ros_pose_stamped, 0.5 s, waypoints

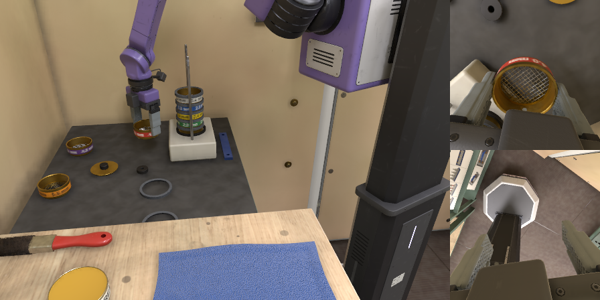R 290 -80 1126, 0 0 -100, 34 -94 0, 94. L 431 471 877, 1 -1 -100, 94 34 1, 76. Base. Camera -528 729 1339, 76 -42 -49, -48 -88 -1
right_pose: {position: {x: 0.2905, y: -0.0796, z: 1.1262}, orientation: {x: -0.985, y: -0.172, z: 0.001, w: 0.001}}
right_gripper: {position: 0.0940}
left_pose: {position: {x: 0.4313, y: 0.4710, z: 0.8775}, orientation: {x: 0.576, y: 0.817, z: 0.000, w: 0.006}}
left_gripper: {position: 0.0759}
base: {forward: 0.0000, left: 0.0000, turn_left: 0.000}

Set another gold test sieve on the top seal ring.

right_pose: {position: {x: 0.2903, y: -0.0800, z: 1.1263}, orientation: {x: -0.985, y: -0.172, z: 0.001, w: 0.001}}
left_pose: {position: {x: 0.4393, y: 0.4221, z: 1.0020}, orientation: {x: 0.576, y: 0.817, z: -0.001, w: 0.004}}
left_gripper: {position: 0.0656}
base: {forward: 0.0000, left: -0.0001, turn_left: 0.000}
